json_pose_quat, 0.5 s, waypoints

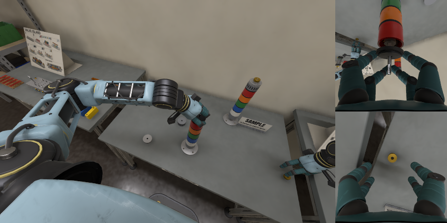R 514 -454 74, 1 0 -100, -46 89 -1, 80, tips 19 -48 131, 19 48 131, -19 48 131, -19 -48 131. L 463 33 315, 51 -48 -72, 67 74 -1, 49, tips 18 30 131, 19 -35 131, -19 -6 130, -19 6 131. Base. Camera 124 30 710, 57 26 -78, 41 -91 0
{"right": {"position": [0.514, -0.454, 0.074], "rotation": [0.003, -0.236, 0.972, -0.002], "gripper": 0.080, "thumb": [0.019, -0.048, 0.131], "index": [0.019, 0.048, 0.131], "middle": [-0.019, 0.048, 0.131], "ring": [-0.019, -0.048, 0.131]}, "left": {"position": [0.463, 0.033, 0.315], "rotation": [0.350, 0.333, 0.864, -0.141], "gripper": 0.049, "thumb": [0.018, 0.030, 0.131], "index": [0.019, -0.035, 0.131], "middle": [-0.019, -0.006, 0.130], "ring": [-0.019, 0.006, 0.131]}, "base": [0.000, 0.000, 0.000]}

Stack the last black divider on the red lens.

{"right": {"position": [0.515, -0.454, 0.074], "rotation": [0.002, -0.236, 0.972, -0.003], "middle": [-0.019, 0.048, 0.132], "ring": [-0.019, -0.047, 0.131]}, "left": {"position": [0.463, 0.033, 0.305], "gripper": 0.033, "thumb": [0.018, 0.024, 0.130], "index": [0.019, -0.025, 0.130], "middle": [-0.019, 0.001, 0.127], "ring": [-0.019, -0.002, 0.127]}}
